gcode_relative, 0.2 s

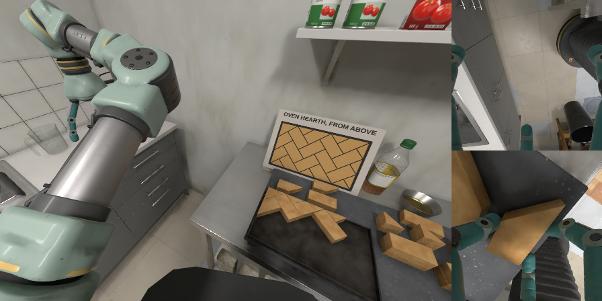R 175 -585 81, 8 -3 -100, -94 34 -9, 55, tips 0 -42 147, 25 18 145, -27 19 145. L 485 433 379, 0 0 -100, 0 -100 0, 142, tips 0 82 147, 71 -41 147, -71 -41 147. Base. Camera 109 10 627, 77 11 -63, 14 -99 0

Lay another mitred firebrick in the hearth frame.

T1 G91 G1 X0.1 Y-1.0 Z7.9 A0.0 B0.0 C0.0 S39.6
T1 M100 (thumb) 0.0 2.0 -1.0
T1 M100 (index) 1.0 -2.7 -0.1
T1 M100 (middle) -0.5 -1.6 -0.7
